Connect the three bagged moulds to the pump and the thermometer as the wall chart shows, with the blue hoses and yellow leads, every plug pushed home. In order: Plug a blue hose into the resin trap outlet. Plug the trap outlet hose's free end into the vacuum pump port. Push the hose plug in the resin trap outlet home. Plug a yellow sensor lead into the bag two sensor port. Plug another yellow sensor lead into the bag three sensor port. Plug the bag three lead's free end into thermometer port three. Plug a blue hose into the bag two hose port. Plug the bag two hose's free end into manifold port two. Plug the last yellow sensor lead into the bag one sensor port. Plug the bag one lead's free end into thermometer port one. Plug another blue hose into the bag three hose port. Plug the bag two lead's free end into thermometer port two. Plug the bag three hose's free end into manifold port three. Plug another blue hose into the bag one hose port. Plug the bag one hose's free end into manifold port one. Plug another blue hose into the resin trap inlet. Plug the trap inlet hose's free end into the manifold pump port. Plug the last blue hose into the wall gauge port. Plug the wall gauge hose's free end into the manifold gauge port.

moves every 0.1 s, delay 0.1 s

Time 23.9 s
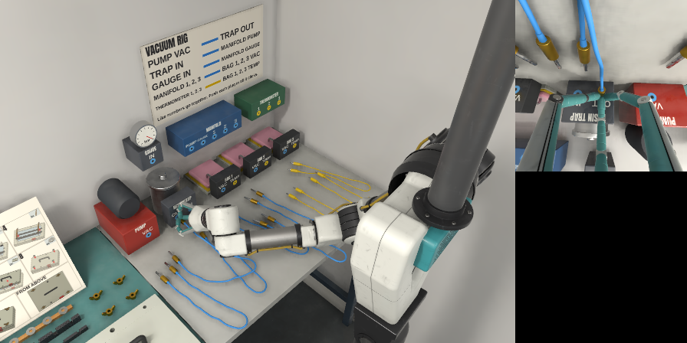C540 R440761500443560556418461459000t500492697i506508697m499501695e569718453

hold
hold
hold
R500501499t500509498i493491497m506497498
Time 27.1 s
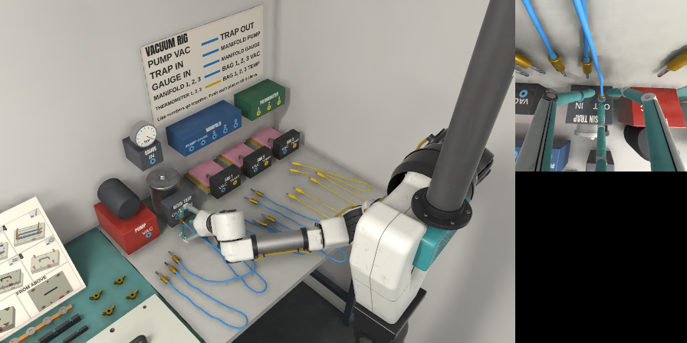C540 R444762496444560556418461459029t500479700i518510700m482511700e574720452

R499500498
R499501498t500503500i497499500m503498500
Rt500505500i495497500m505497500
Rt500501499i498499499m503498499
R500499498t500506498i493496497m508495497
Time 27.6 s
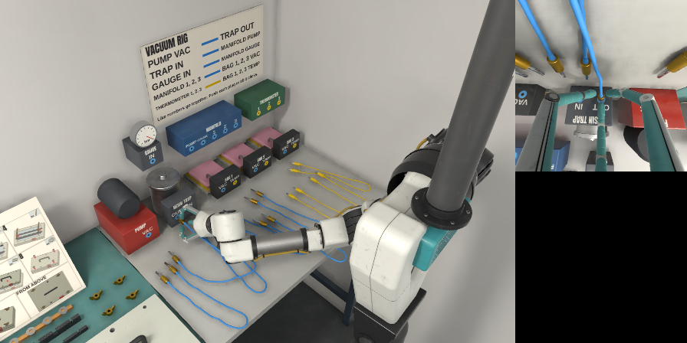C540 R444762496444560556417461459021t500483700i514508700m486509700e573720452

Rt500502500i498499500m503498500
Rt500502501i498499501m503498501
Rt500502501i499499501m501499501
Rt500504500i497498500m502499500
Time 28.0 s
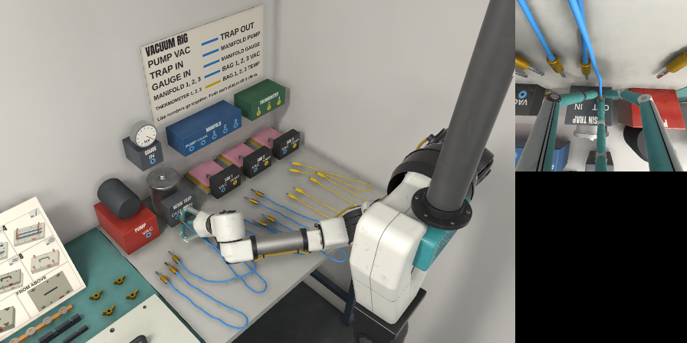C540 R444762496444560556418461459014t500485699i511507699m490506700e573720452

Rt500501500i499499500
Rt500505498i494496498m508495497
Rt500509496i488493495m514492494
Rt500506498i492495497m510494496
Rt500503499i495497498m507496498
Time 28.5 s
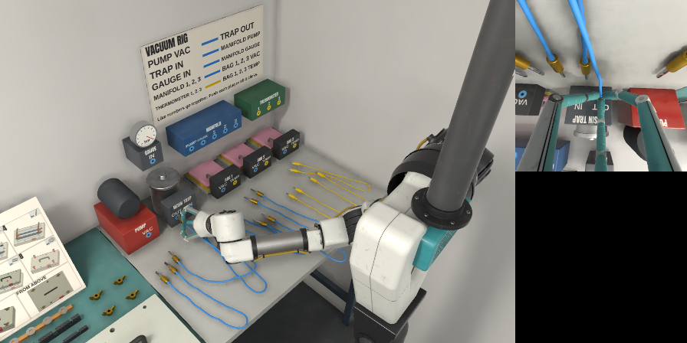C540 R444762495443560556418461459003t500491698i507504698m494503698e573720452

Rt500502500
hold
Ri495497498
Rt500503499m506497498
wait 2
R500501500
R499501501
R498501502
R497501503
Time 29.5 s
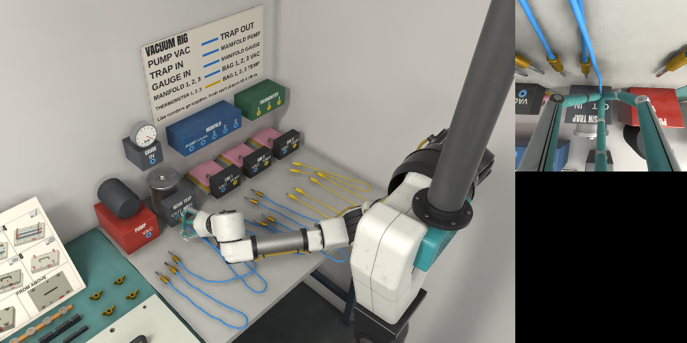C540 R444762495443560556418461459000t500492698i506503698m496502698e573720452

R497501504
R496501505
R495501506
R495502507
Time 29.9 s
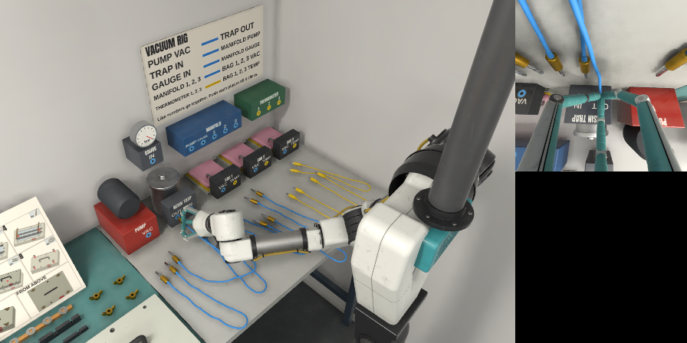C540 R443762495443560556418461459000t500492698i507502697m496502698e573719452

R494502507
R494502508
Ri494499499
hold
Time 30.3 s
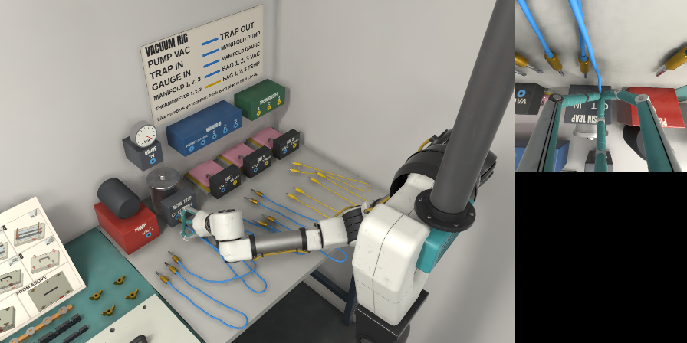C540 R443762496444561556418461459000t500491697i507502697m497502698e572719452

hold
R496502506
R498502503
R500502501
R502502499
Rt500500501i498501500m500500499
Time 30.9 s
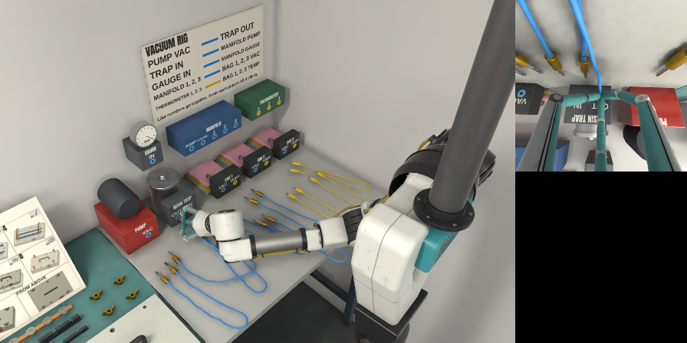C540 R443762496443560556418461459000t500492698i507502697m496502698e572719452

Rt500493502i506505502m492504501
Rt500488502i511507503m487507502
Rt500488501i511507502m488507502
Rt500494500i506503500
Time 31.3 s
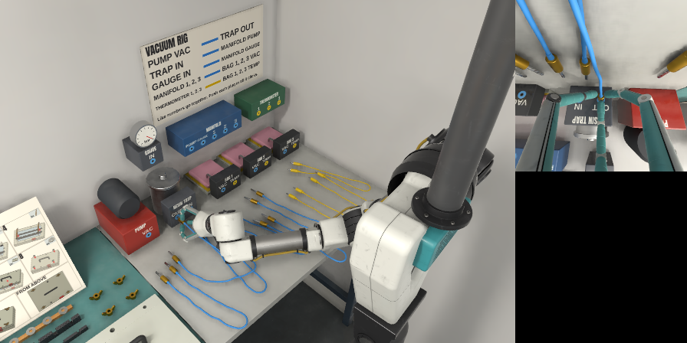C540 R443763496444560556417461459020t500482700i514508700m486508699e573720452

Rt500499500i502501500
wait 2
R499498501
R497498503t500502500i498499500m502499500
R496498505t500504499i494497498m506497498
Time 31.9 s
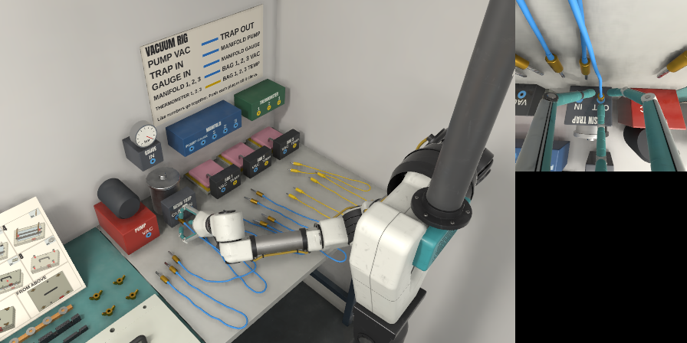C540 R443763496444560556418461459028t500480700i518510700m482510700e573720452

R495498504t500501500i498499500m502499500
hold
R498498501m498501501
hold
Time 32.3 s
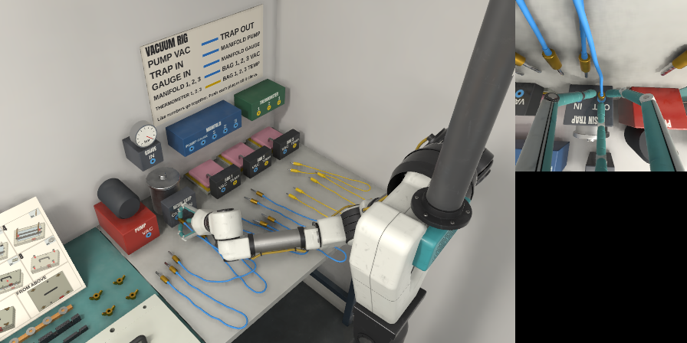C540 R442762498444560556417461459023t500482699i515509699m485509699e572719452

hold
hold
Rt500503500i497498500m503498500
Rt500505500i495497500m505497500
Rt500505500
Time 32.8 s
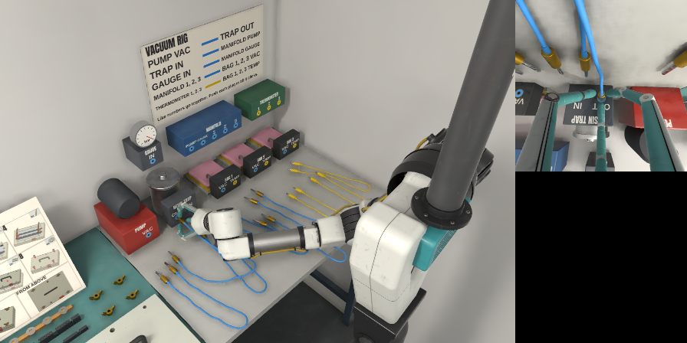C540 R442762498444560556418461459022t500482700i515509700m485509700e571719452

Rt500505500i499500500m505497500
Rt500502499i496498498m503498499
Rt500504498i492495497m505497498
Ri492494497
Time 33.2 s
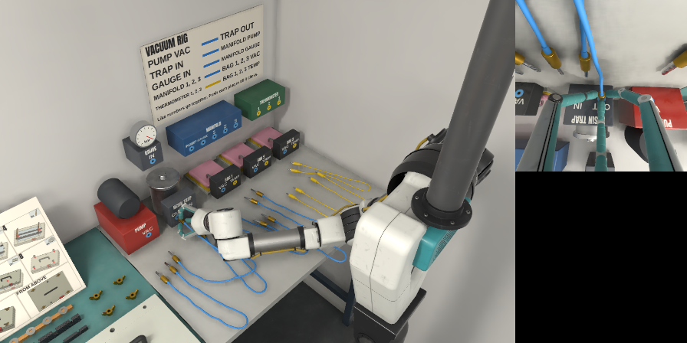C540 R442762498444560556417461459013t500487700i513508700m491505700e572719452

Rt500505499m504498499
hold
Rm504499499
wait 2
R500499498
R501499497
hold
R502499497
Ri493493497
Rt500506498i493492497m505498498
R501499497i492491497m506498498
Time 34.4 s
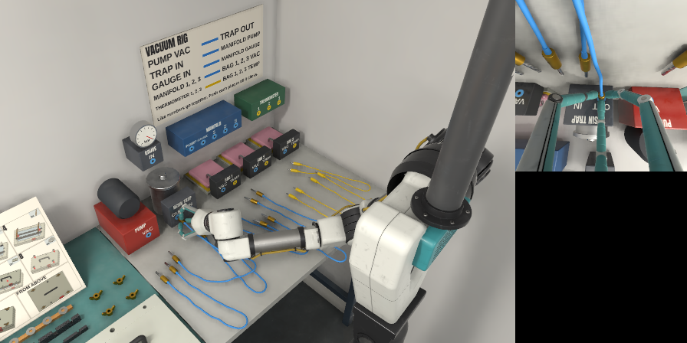C540 R442762498443560556418461459011t500487699i511508700m492505699e572719452

Rt500507497i491491496
hold
Rt500507498i492491496m506497498
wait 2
Rt500510496i487487494m510495496
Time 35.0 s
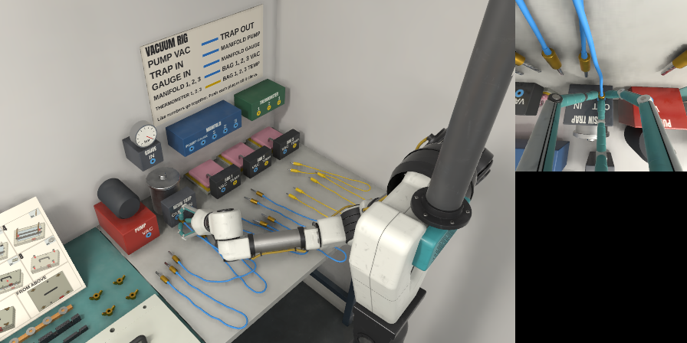C540 R442762497443560556418461459011t500487699i511508700m493505699e572719452

R501499498t500513495i483485492m514493494
hold
Rt500513495
Ri483485491
R501499497
R502499496
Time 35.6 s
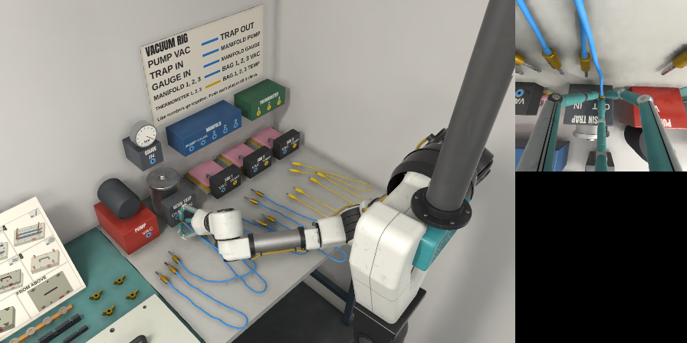C540 R442762498443560556418461459009t500488699i511508700m494504698e572719452

R503499496
hold
hold
R502500497i483483491m510495496
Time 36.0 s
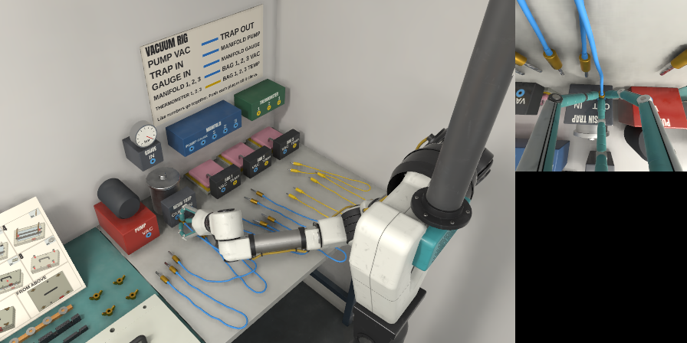C540 R442762497443560556418461459007t500489698i511508700m496503697e572719452

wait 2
Rt500506498i492491496m504498498
Rt500501500i500500501m501500500
Rt500499500i501500500m499500500
Rt500498500i501500500m498501500
Rt500498500i502500499m498501500
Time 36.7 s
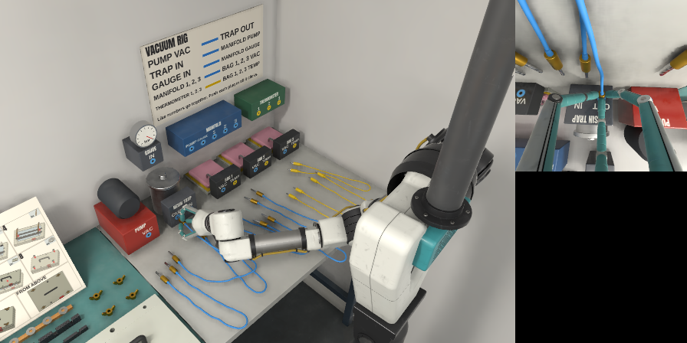C540 R443762497443560556418461459010t500488699i512509701m495504698e573719452

Rt500498500i502500499m498501500
Rt500494500i504501499m493504501
Ri503501500m492504501
Rt500498500m493503501
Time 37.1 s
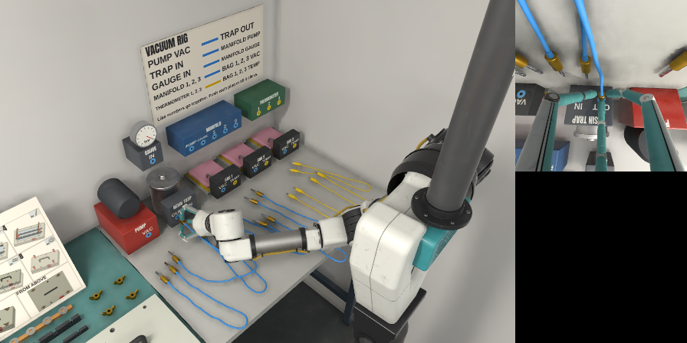C540 R443762497444560556418461459020t500482699i516510699m489507698e573719452

Rt500500501
Rm498501501
R500500498
R500501497
hold
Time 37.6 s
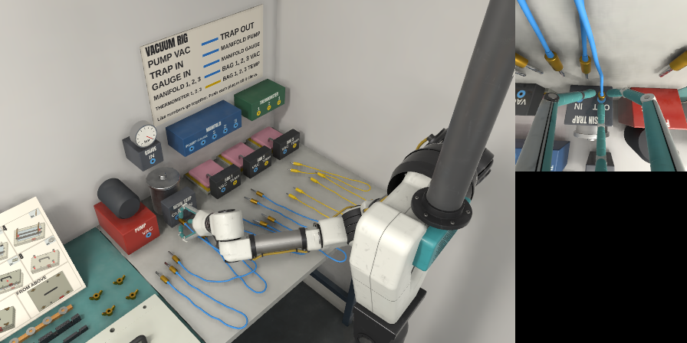C540 R443763497444560556418461459026t500481700i517510700m483510700e573719452

hold
hold
Rt500503500i498498500m503498500
Rt500506500i496497500m505497500
Rt500506500i496497500
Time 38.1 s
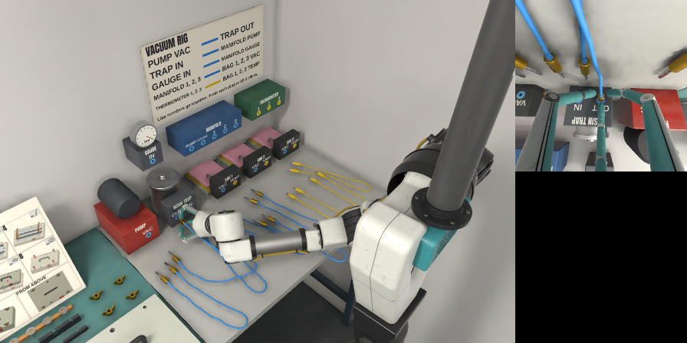C540 R443763496444560556418461459022t500483700i515509700m485509700e573720452

Rt500506500i495497500m505497500
Rt500501500i495497500m505497500
Rt500504498i496497498m504498498
Rt500511496i488493495m511494495
Rt500517493i481489491m517490491
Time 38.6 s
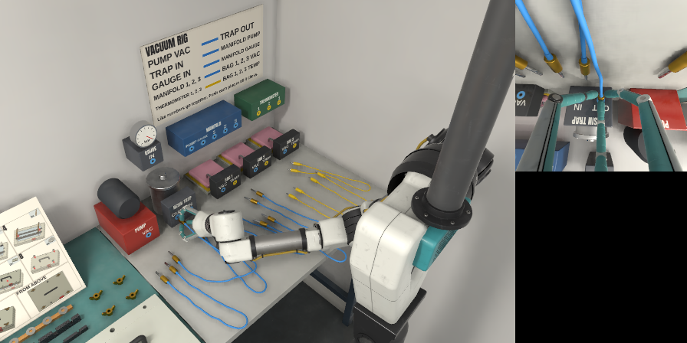C540 R443763496444560556418461459013t500487700i512507700m490506699e573720452

Rt500518493i479487490m519489491
hold
Rt500513495i482488492m515491494
Rt500511497i486489494m511493496
Rt500513496i484488492m513492495
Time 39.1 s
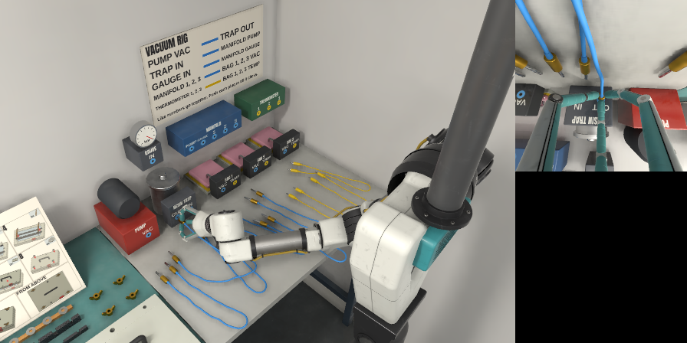C540 R443763496443560556418461459011t500489699i511507700m491505698e573720452

Rt500511496i486489493m511493496
hold
Rt500513495i484488492m513492495
Rt500515495i482487491m516491494
R500499499t500516494i480485490m518490493
R499499500
hold
Rm517491493
hold
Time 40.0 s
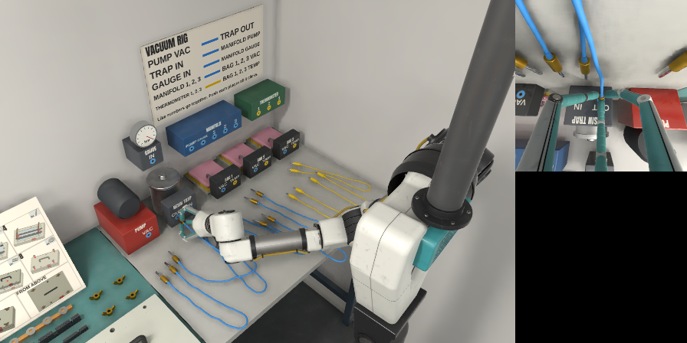C540 R443763496443560556418461459010t500488699i511507699m491505698e573719452

hold
R499499500
R498499501
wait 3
R498500501
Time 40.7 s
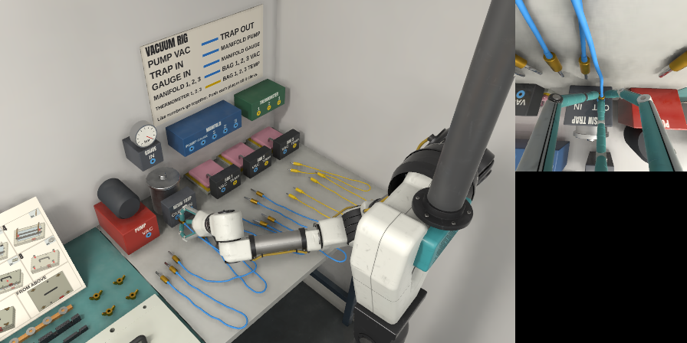C540 R443763496443560556418461459010t500488699i512507699m492505698e572719452

hold
hold
R498499501i479485489m516492494
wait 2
R498499501
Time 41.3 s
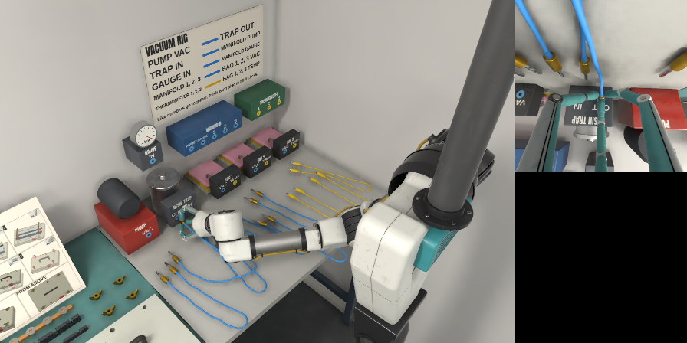C540 R443763497443560556418461459010t500488699i512506699m492505698e572719452

R497499502
hold
hold
Rt501516494m515492495
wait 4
R497500502
hold
Rt501516494i479485489m514492495
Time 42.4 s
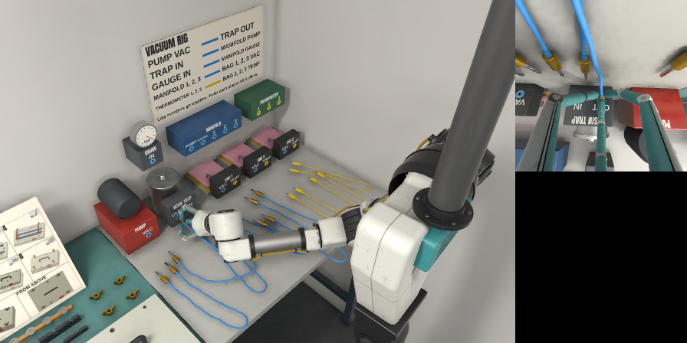C540 R442763497443560556418461459010t500488699i512506699m492505698e572719452

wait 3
R497500502t501517494i478485489m513493496
hold
hold
R498499501
R499499500
hold
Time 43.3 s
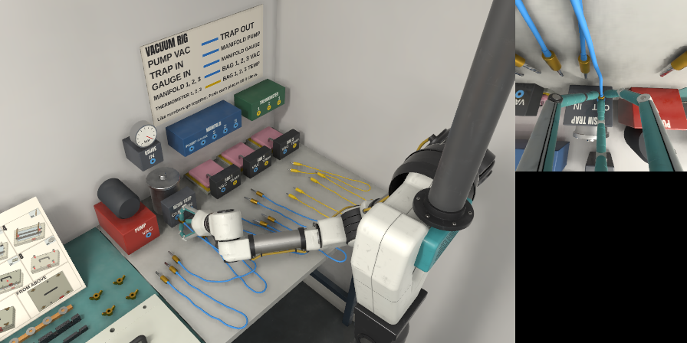C540 R442763497443560556418461459010t500488699i512506699m492505698e572719452

Rt501517494m512493496
hold
hold
R499499499
R500499499
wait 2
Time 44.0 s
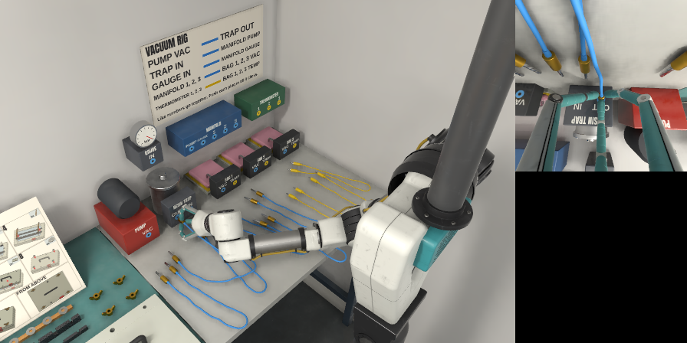C540 R442763497443560556418461459011t500488699i512506699m492505698e572719452

R500499499t501517494m511492497
Rt501517494
R501500498t501517494i478484488
Rt501517494
R500500499t501517494
Rt501517494
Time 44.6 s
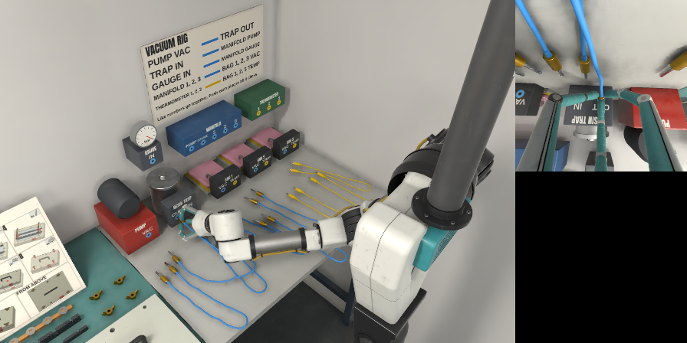C540 R442763497443560557418461459011t500488699i511506699m491505699e572719452

Rt501517494
Rt501517494
Rt501517494
R501500498t501517494m511493496
Rt501517494
Rt501516494
Rt501516494
Rt501516494
Rt501516494
Rt501516494
Rt501516494
R501499498t501516494i479483488
R501499497t501516494
Rt501516494
